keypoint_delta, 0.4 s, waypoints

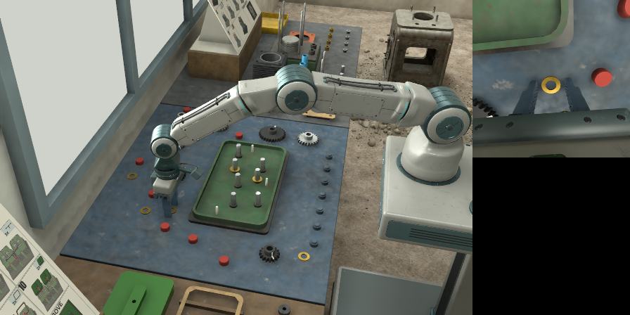R -174 1037 1157, 0 100 0, -24 0 -97, 41. Base. Camera 1039, 0 60 80, 100 -1 0

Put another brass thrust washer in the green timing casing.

R501498501495500483504500518 B500500500
